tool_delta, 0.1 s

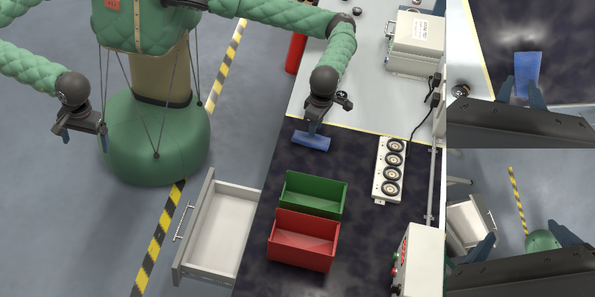R -367 1243 1117, 0 100 0, -96 0 27, 110. L 313 1373 1304, 0 100 0, -55 0 -83, 30. Camera 2172, 1 75 66, 100 -1 0

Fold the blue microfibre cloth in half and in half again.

R500500500500500500500 L500501499500500520500
